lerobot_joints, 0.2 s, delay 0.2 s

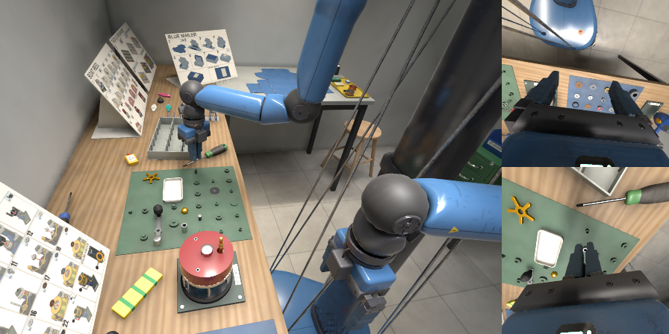R joints 28 -1 93 0 -91 -151, 386 -375 89, 0 0 -100, -83 -55 0, 9. L joints -10 -47 141 0 -94 10, 159 202 192, 0 0 -100, 0 100 0, 94. Torso joints 845. Base. Camera 407 399 645, -22 -76 -61, -97 21 9
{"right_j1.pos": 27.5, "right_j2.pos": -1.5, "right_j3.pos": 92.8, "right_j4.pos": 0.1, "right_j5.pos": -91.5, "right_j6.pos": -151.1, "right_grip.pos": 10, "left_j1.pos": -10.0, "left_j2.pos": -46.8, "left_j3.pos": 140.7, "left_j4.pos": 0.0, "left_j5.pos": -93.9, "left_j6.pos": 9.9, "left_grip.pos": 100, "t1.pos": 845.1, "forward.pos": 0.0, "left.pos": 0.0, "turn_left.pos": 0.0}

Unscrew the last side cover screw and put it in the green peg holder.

{"right_j1.pos": 29.3, "right_j2.pos": -0.3, "right_j3.pos": 88.3, "right_j4.pos": -0.1, "right_j5.pos": -88.1, "right_j6.pos": -150.4, "right_grip.pos": 0, "left_j1.pos": -10.0, "left_j2.pos": -46.8, "left_j3.pos": 140.7, "left_j4.pos": 0.0, "left_j5.pos": -93.9, "left_j6.pos": 9.9, "left_grip.pos": 100, "t1.pos": 845.1, "forward.pos": -0.1, "left.pos": 0.0, "turn_left.pos": 0.0}
